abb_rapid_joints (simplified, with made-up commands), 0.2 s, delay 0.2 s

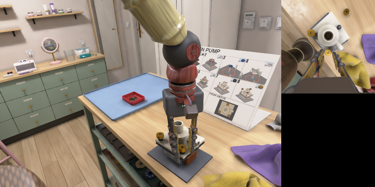R joints 14 10 35 99 0 36 -69, 528 -124 101, 1 0 -100, 81 -58 1, 32. Torso joints 255. Camera 209 -385 466, 54 73 -42, 77 -63 -11
MoveAbsJ [14.3,9.8,34.8,98.7,0.4,35.8,-69.1], v10, fine, tool0;
g_MoveTo 32.3;
Set_torso [255.0];

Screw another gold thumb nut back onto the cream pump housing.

MoveAbsJ [13.9,10.9,34.4,97.2,-0.1,36.7,-124.7], v30, fine, tool0;
g_MoveTo 18.4;
